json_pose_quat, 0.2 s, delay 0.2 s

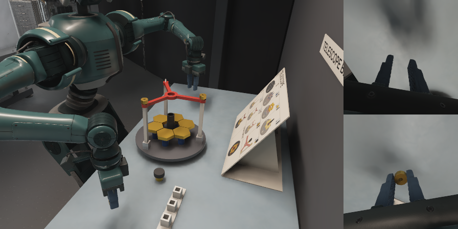R 343 -397 886, 0 -1 -100, -68 73 -1, 22. L 358 318 911, 0 0 -100, 87 -50 0, 28. Base. Camera 622 -753 1382, -28 82 -50, 94 33 1
{"right": {"position": [0.343, -0.397, 0.886], "rotation": [0.000, 0.366, -0.931, 0.007], "gripper": 0.022}, "left": {"position": [0.358, 0.318, 0.911], "rotation": [0.001, -0.865, -0.502, 0.000], "gripper": 0.028}, "base": [0.000, 0.000, 0.000]}

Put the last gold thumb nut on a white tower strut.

{"right": {"position": [0.353, -0.308, 0.932], "rotation": [0.001, 0.652, -0.758, 0.008], "gripper": 0.000}}
